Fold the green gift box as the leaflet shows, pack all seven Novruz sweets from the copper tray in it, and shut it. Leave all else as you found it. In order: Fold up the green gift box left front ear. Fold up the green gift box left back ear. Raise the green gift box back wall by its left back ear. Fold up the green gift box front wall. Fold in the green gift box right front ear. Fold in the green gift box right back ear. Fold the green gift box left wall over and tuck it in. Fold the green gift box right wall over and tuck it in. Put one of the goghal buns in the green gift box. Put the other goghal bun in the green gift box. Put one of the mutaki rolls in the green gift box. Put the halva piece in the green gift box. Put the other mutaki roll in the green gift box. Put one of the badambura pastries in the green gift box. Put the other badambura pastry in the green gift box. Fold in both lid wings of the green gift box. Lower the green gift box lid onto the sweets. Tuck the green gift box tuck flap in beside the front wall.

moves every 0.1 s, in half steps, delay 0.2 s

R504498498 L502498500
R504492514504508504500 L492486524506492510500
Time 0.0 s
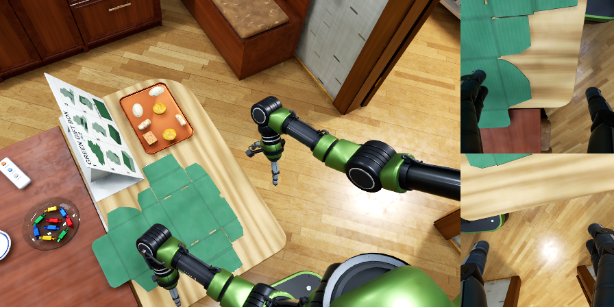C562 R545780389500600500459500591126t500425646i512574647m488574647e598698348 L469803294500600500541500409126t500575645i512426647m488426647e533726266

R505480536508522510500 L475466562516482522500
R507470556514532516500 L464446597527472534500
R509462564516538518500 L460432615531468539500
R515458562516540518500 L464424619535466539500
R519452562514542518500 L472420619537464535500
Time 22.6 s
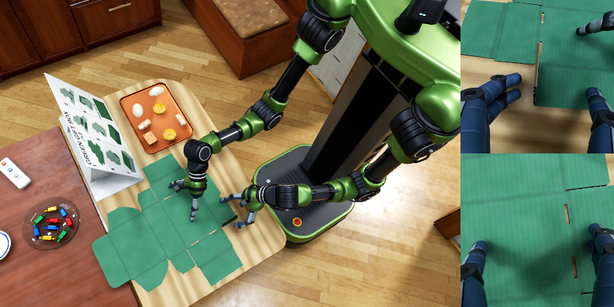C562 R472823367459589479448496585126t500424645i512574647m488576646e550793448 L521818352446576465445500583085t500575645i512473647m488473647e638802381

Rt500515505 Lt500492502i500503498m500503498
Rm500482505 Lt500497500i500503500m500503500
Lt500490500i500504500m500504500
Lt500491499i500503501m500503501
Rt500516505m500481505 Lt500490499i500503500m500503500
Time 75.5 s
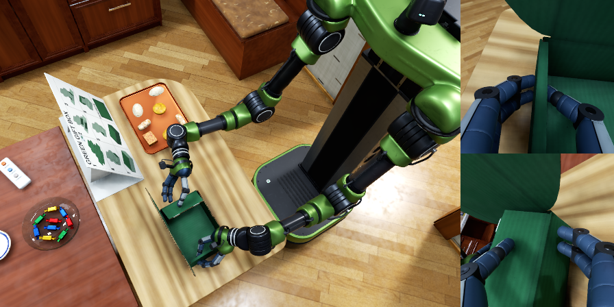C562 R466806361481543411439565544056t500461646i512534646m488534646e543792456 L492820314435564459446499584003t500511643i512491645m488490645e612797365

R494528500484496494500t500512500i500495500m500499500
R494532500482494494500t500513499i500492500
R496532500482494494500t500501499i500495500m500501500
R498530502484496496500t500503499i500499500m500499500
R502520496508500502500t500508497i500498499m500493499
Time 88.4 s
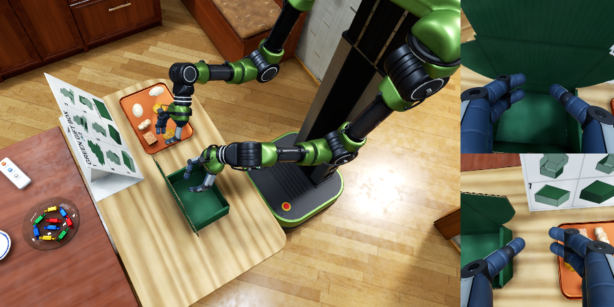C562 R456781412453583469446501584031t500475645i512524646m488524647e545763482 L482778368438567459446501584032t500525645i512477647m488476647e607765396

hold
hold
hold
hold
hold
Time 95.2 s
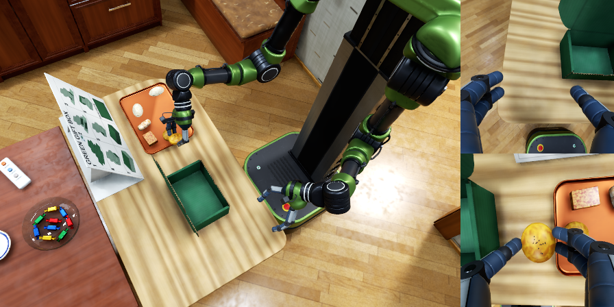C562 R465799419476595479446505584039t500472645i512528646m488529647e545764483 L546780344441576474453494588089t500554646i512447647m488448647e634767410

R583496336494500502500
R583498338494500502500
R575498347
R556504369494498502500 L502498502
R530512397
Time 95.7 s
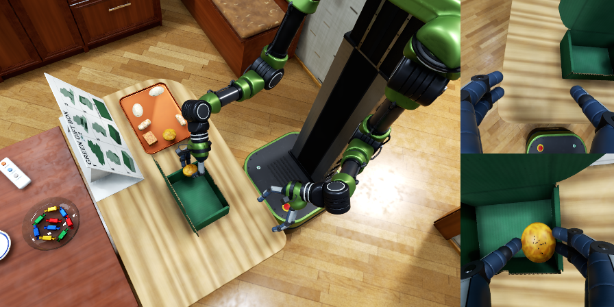C562 R481798386475593475446508584039t500472645i512527646m488529647e547762474 L546780344441576474453494588089t500554646i512447647m488448647e634767410

R505538424
R481576442496500502500
R475604456
R479610470
R488590482
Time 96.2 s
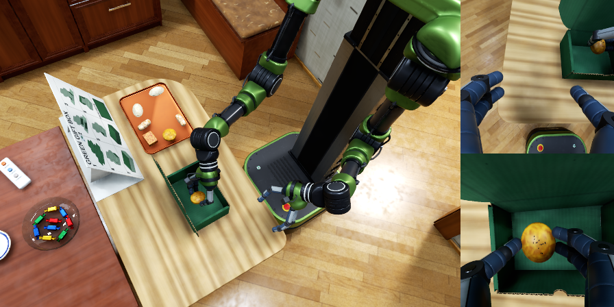C562 R487804363474593473445509583039t500472645i512527646m488529647e544758462 L546780344441576474453494588089t500554646i512447647m488448647e634767410

R494560492
R496534500t500503499i500497499m500496499
Rt500499500i500499500m500499500
Rt500498500i500502500m500502500
Rt500498500i500503500m500504500
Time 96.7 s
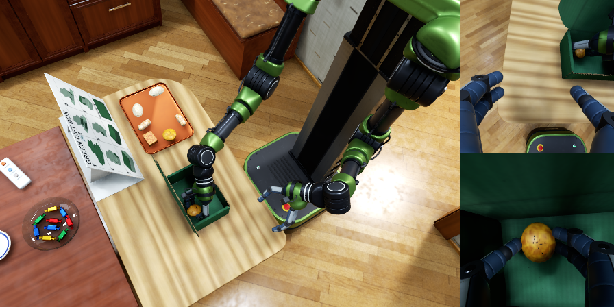C562 R484821358474592472445509583039t500472645i512527646m488529646e540754457 L546780344441576474453494588089t500554646i512447647m488448647e634767410

R500504502t500497500i500505500m500506501
Rt500493500i500508500m500510501
Rt500492500m500511501
Rt500492500m500513501
Rt500493500m500513501
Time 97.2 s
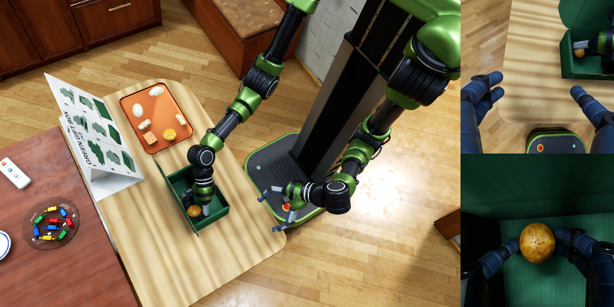C562 R484822358473592472445510583045t500468645i512532646m488529645e540754457 L546780344441576474453494588089t500554646i512447647m488448647e634767410

Rt500494500m500513502
R502484506m500513502
R502452512m500513502
R510412522t500498500
R525376536504502504500t500502500m500496500
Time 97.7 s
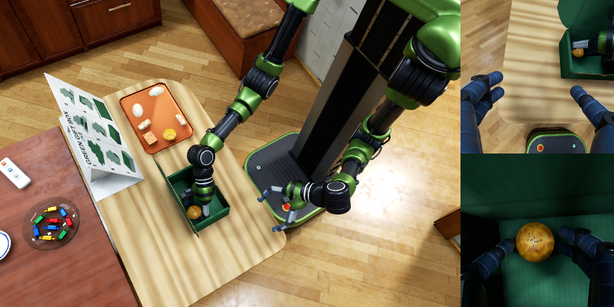C562 R484821358473592472445509583060t500460645i512536646m488538646e540754457 L546780344441576474453494588089t500554646i512447647m488448647e634767410

R531378549506508504500t500503500i500499500m500497499
R525408558508516502500i500501500m500498499
R501448572508526498500t500501500i500502500m500500499
R474478592506534496500i500503500m500497500
R448492617504540494500t500498500i500503500m500497500
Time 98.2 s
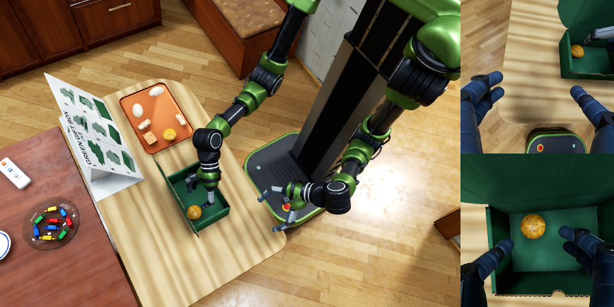C562 R488800365471592475448507585062t500460645i512536646m488542646e546759464 L547780344441576474453494588089t500554646i512447647m488448647e634767410

R433496639504544494500
R425498647502544494500t500497500i500503500m500501500
R425502649504546494500m500501500
R429508643504550492500t500497500i500503500m500502500
R433514637504556492500
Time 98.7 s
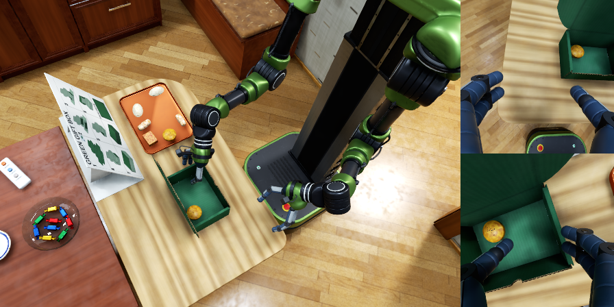C562 R478798390469594486473506596064t500459645i512539646m488540646e550763475 L546780344441576474453494588089t500554646i512447647m488448647e634767410

R436520631504562492500t500497500i500503500m500503500
R436524627504566492500
R438528625506568490500t500497500i500503500m500503500
R438534627506568490500
R452530607504556492500m500502500
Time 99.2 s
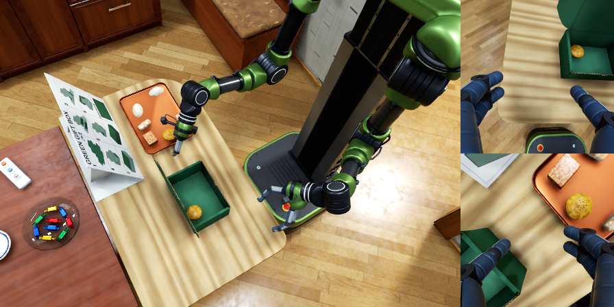C562 R464801419473596500514504599071t500455645i512543646m488543646e552765484 L546780344441576474453494588089t500554646i512447647m488448647e634767410

R471520567
R489508530502516500500
hold
hold
hold
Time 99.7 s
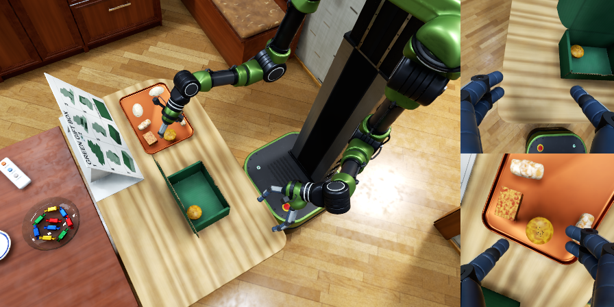C562 R455806438480598510547501588074t500453645i512545646m488545646e551765486 L546780344441576474453494588089t500554646i512447647m488448647e634767410

R502544504500480500500
R502584508500464500500t500505500i500495500m500495500
R502594510500466500500t500504500i500497500m500497500
R500570508t500507500i500495500m500495500
R500540502t500505500i500495500m500495500
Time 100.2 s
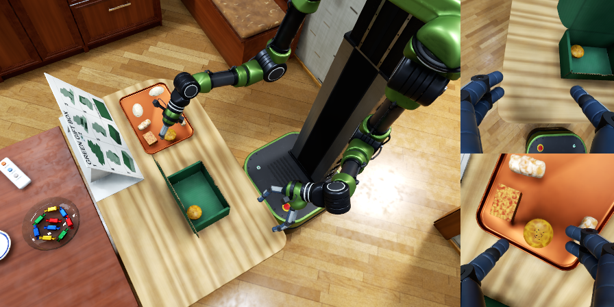C562 R455812439479597509540500592073t500454645i512544646m488545646e551765487 L546780344441576474453494588089t500554646i512447647m488448647e634767410

R500522500t500505500i500495500m500495500
Rt500505500i500495500m500495500
Rt500505500i500495500m500495500
R502500502t500505500i500495500
Rt500505500i500495500m500495500
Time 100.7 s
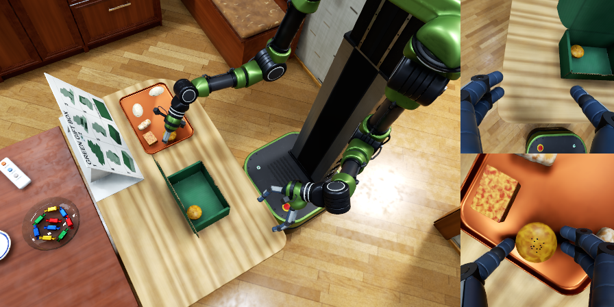C562 R455822439478597507532500595059t500462645i512537646m488538646e551765487 L546780344441576474453494588089t500554646i512447647m488448647e634767410

Rt500505500i500495500m500495500
Rt500500501m500495500
Rt500499500i500501500
Rt500502500i500499500m500499500
Rt500506499i500497500m500499500
Rt500510498i500494499m500496500
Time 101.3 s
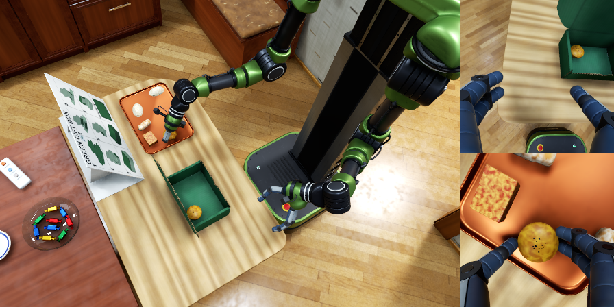C562 R455822439478597507532500595050t500466646i512532646m488534646e551765487 L546780344441576474453494588089t500554646i512447647m488448647e634767410

R502490500t500510498i500493499m500494500
R502478500t500509498i500492499m500493499
R504460498m500492499
R506446494i500491499
R506430490t500508499i500492499
R506424488
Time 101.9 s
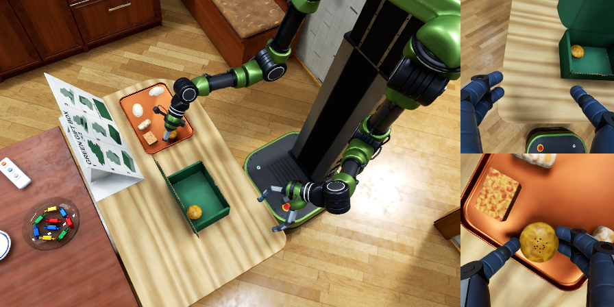C562 R455819439478597507532500595045t500470645i512531647m488533646e552765487 L546780344441576474453494588089t500554646i512447647m488448647e634767410

R504440490
hold
hold
R502496500t500509498i500492498m500493499
hold
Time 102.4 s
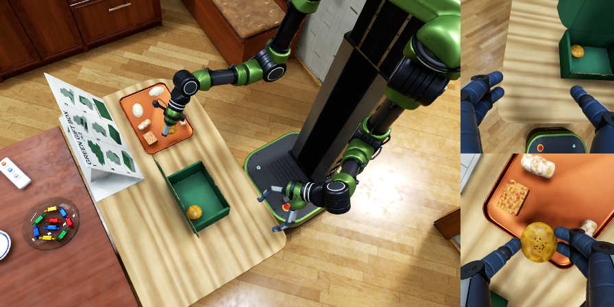C562 R456807437478597507532500595042t500471645i512530647m488531646e551765486 L546780344441576474453494588089t500554646i512447647m488448647e634767410

hold
R521484462502476504500
R541468419504454508500
R556460385506438512500
R562462375506434514500
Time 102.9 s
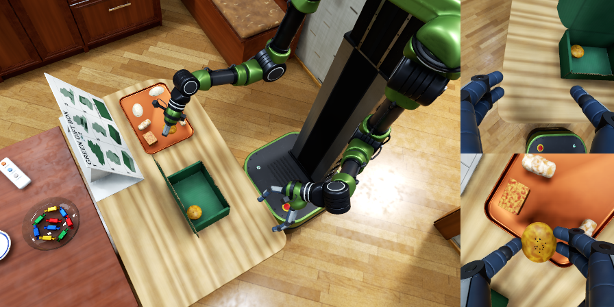C562 R456806436478597507530500596040t500472645i512529646m488530646e551765486 L546780344441576474453494588089t500554646i512447647m488448647e634767410

R566470371506436514500
R568476367504440512500
R571480357504450510500
R577486347502460508500
R577490347502466506500
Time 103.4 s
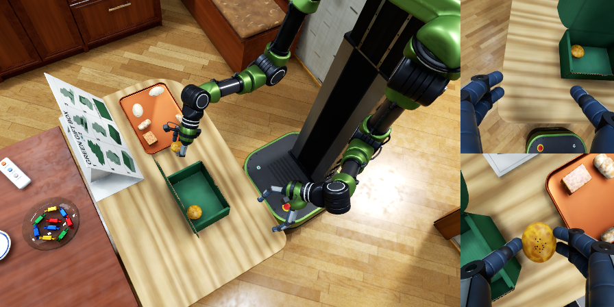C562 R468799410467594499485496599040t500473645i512529646m488530646e550764480 L546780344441576474453494588089t500554646i512447647m488448647e634767410

R569498361502470506500
R540510397502472504500
R505528436500476504500
R471564467500482502500
R456596485500486502500
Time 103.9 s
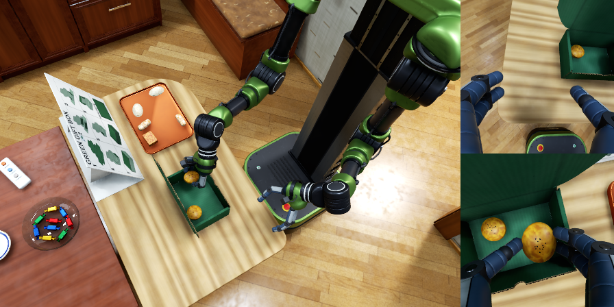C562 R482798379463593493460491591039t500473645i512529646m488530646e547760467 L546780344441576474453494588089t500554646i512447647m488448647e634767410

R460608495
R472598501
R484572504498498502500
R490544506t500505499i500495499m500495499
R496522504t500502500i500498500m500498500
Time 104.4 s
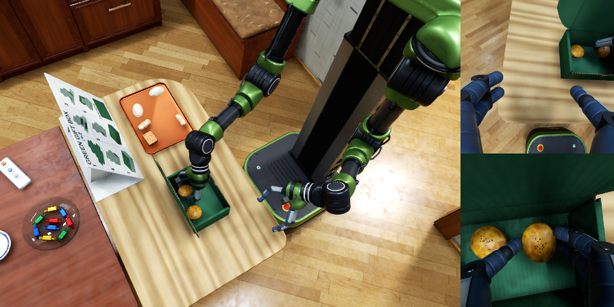C562 R475816374463592490452490587039t500473645i512529646m488530646e542757462 L546780344441576474453494588089t500554646i512447647m488448647e634767410

Rt500499500i500501500m500501500
Rt500498500i500502500m500502500
Rt500497500i500504500m500503500
Rt500496500i500505500m500504500
Rt500492500i500506500m500506500
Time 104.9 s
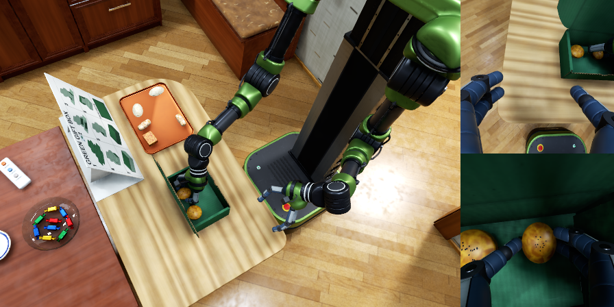C562 R474822375462592489451490587042t500471645i512529646m488532647e541757462 L546780344441576474453494588089t500554646i512447647m488448647e634767410

hold
Rt500494500m500502500
Rt500496500i500502500
R502492502
R506460502t500497501
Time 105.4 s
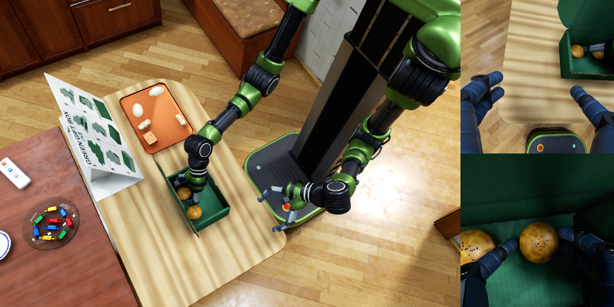C562 R474822375462592489451490587056t500463645i512536646m488537647e541757462 L546780344441576474453494588089t500554646i512447647m488448647e634767410

R516418502498500498500t500499501
R538378505496498496500
R552364513494496494500
R535396531494494494500t500504499i500497500m500497499
R495440554498492494500m500497500
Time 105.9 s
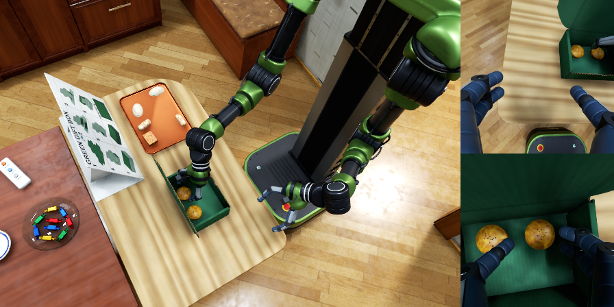C562 R478808375463592488451492587059t500461646i512537646m488537647e543758464 L546780344441576474453494588089t500554646i512447647m488448647e634767410

R444478591502490492500i500498500m500498500
R406496622504490492500t500506499i500495500m500495500
R389502640504488490500t500501500i500499500m500499500
R389504644504488490500t500504500i500496500m500496500
R393504640506486490500t500501501i500499500m500499500
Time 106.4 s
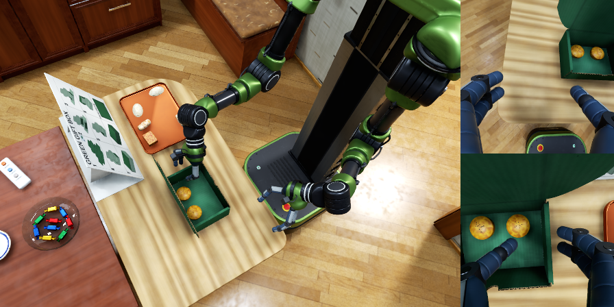C562 R471798391469594485445495583050t500466645i512533646m488533646e543760470 L546780344441576474453494588089t500554646i512447647m488448647e634767410

R398506634506486490500t500504500i500497500m500496500
R400512630506486490500t500501500i500499500m500499500
R400516628506486490500
R402520626506486490500
R404522626506486490500
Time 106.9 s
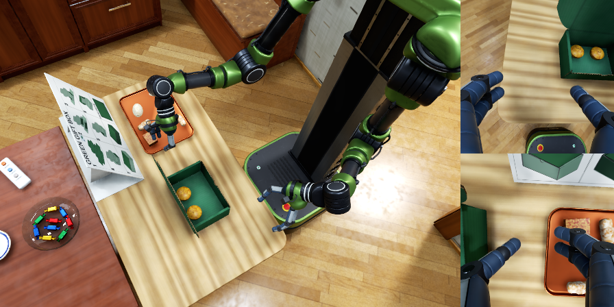C562 R449800419478596485436498577044t500469645i512530646m488530646e530757476 L546780344441576474453494588089t500554646i512447647m488448647e634767410

R406524626506484490500t500504500i500497500m500497500
R412524620506486490500t500499500i500501500m500500501
R440516585506490494500t500503500i500498500m500497500
Rt500499500i500500501m500501500
R494500514502498500500
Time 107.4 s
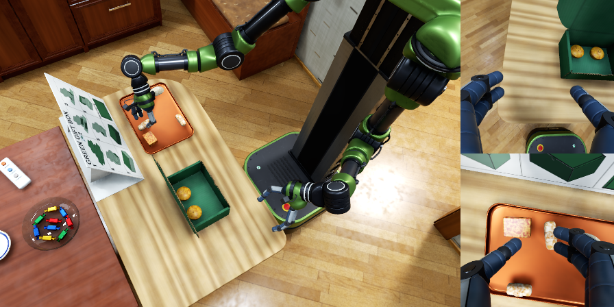C562 R429806445487598486428500570042t500470645i512530646m488529647e510746482 L546780344441576474453494588089t500554646i512447647m488448647e634767410

Rm500501500
hold
Ri500500499
R502524502500502500500t500498500i500502499m500502500
R506568504500504500500
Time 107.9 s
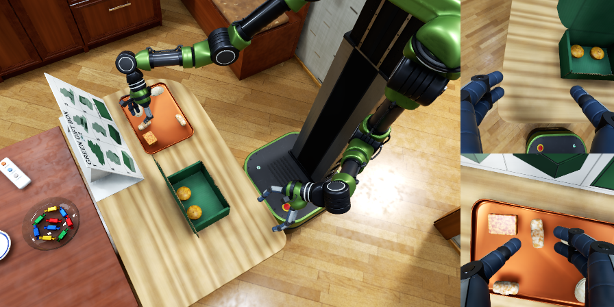C562 R427806449488598487427500569043t500470645i512529647m488530647e505742484 L546780344441576474453494588089t500554646i512447647m488448647e634767410

R510592504500506500500t500501500i500499500m500499500
R510582504t500505499i500495499m500495499
R506554502t500507500i500493500m500492500
R502528502t500500501i500499500m500499500
Rt500503500i500498500m500497500
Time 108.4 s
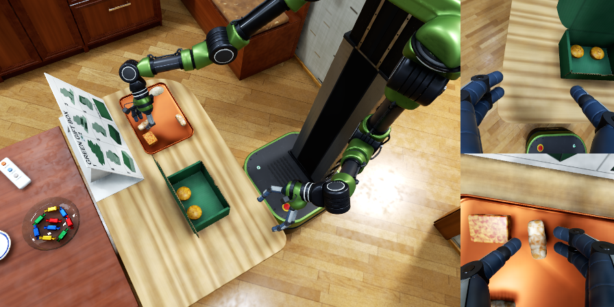C562 R428820449488598487429501571040t500471645i512528646m488528646e504741483 L546780344441576474453494588089t500554646i512447647m488448647e634767410

Rt500504500i500496500m500495500
Rt500505500m500496500
Rt500504500m500496500
Rt500504500i500496500m500496500
Rt500504500i500496500m500496500
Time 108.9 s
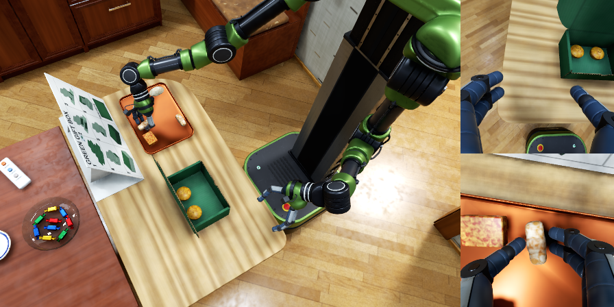C562 R427822450487598487429500571029t500477645i512523646m488523646e503739483 L546780344441576474453494588089t500554646i512447647m488448647e634767410

Rt500504500m500496500
Rt500499500i500496500m500496500
Rt500502500i500499500m500499500
Rt500505498i500497499m500497499
Rt500509497i500496499m500495499
Ri500495498m500495498
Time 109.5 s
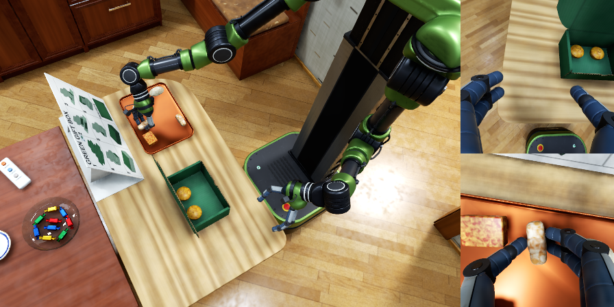C562 R427822450487598487429500571023t500479645i512519646m488520646e503739483 L546780344441576474453494588089t500554646i512447647m488448647e634767410

Ri500494498m500494498
Rm500493498
R502486502
R502474502m500495499
R504456500
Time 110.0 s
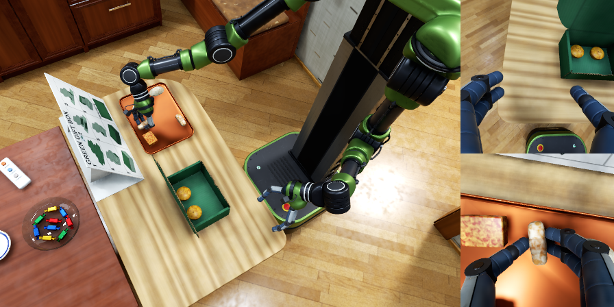C562 R427822450488598487429500571019t500482644i512518646m488518646e503739483 L546780344441576474453494588089t500554646i512447647m488448647e634767410

R508442496
R510428492
R512422490
R510440492
hold
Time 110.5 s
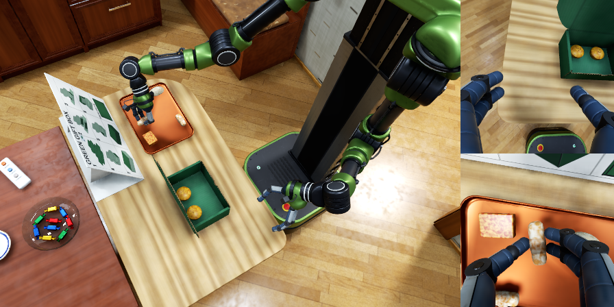C562 R428812449487598487429500571018t500482644i512518646m488518646e507743484 L546780344441576474453494588089t500554646i512447647m488448647e634767410

hold
Rt500503499i500497499m500497499
hold
hold
R535486459496504498500
R570476417492506494500
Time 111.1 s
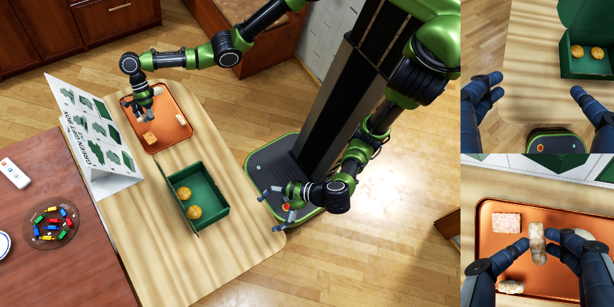C562 R429807448488598487429500571019t500482644i512518646m488518646e509745484 L546780344441576474453494588089t500554646i512447647m488448647e634767410

R598468386490508492500
R606466380488510490500
R606472380488510490500t500505499i500496499m500496499
R604476382488510488500t500506499
R602480382488510490500i500495499m500495499
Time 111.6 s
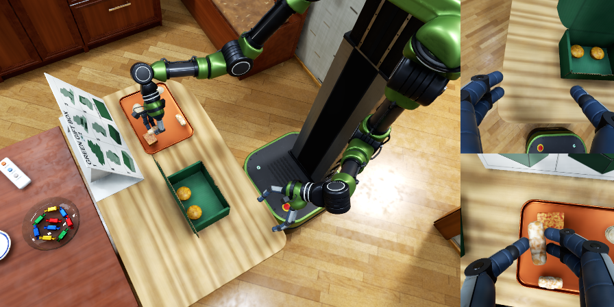C562 R444802430491598482433507574019t500482644i512518646m488518646e518751480 L546780344441576474453494588089t500554646i512447647m488448647e634767410

R604482382488510490500
R610488378488508490500t500506498i500494498m500494498
R618492374490508492500
R626496368492506494500
R632496364492504496500
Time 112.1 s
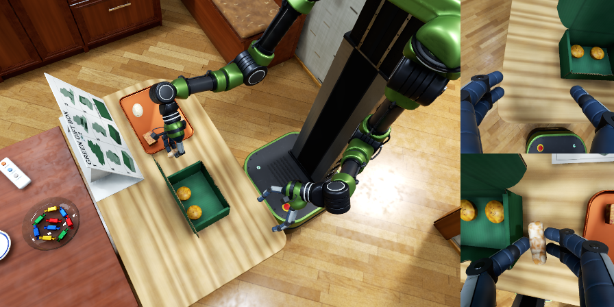C562 R466798404496597475439518578018t500483645i512517646m488518646e531757474 L546780344441576474453494588089t500554646i512447647m488448647e634767410

R626498368492504496500
R614498376492504496500m500495499
R588502400494504496500
R563514427494504496500
R537556451494504496500
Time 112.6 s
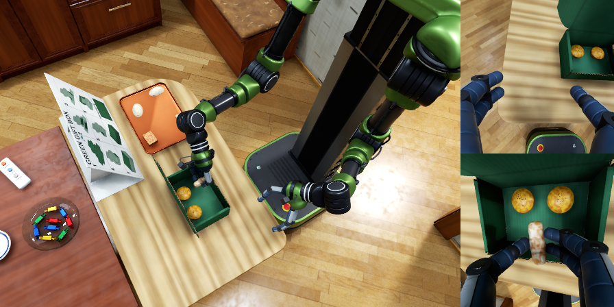C562 R491798376498596471443523579017t500483645i512517646m488518646e541759468 L546780344441576474453494588089t500554646i512447647m488448647e634767410

R519600468494504496500
R512618476i500495499
R510608478t500507498m500494498
R508576484
R506548492t500505499i500496499m500496499
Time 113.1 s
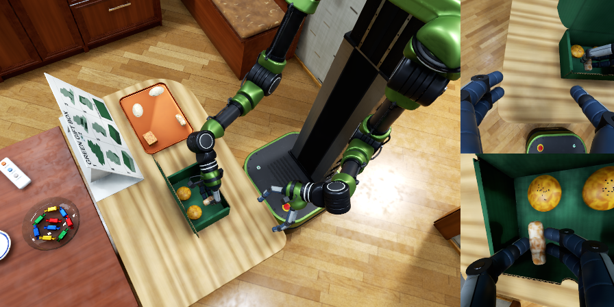C562 R498813365500595468446527580017t500483645i512517646m488518646e543758464 L546780344441576474453494588089t500554646i512447647m488448647e634767410

Rt500501500i500498500m500498500
R502508500t500499500i500501500m500501500
Rt500498500i500502500m500502500
Rt500497500i500504500m500504500
Rt500497499i500504499m500505500
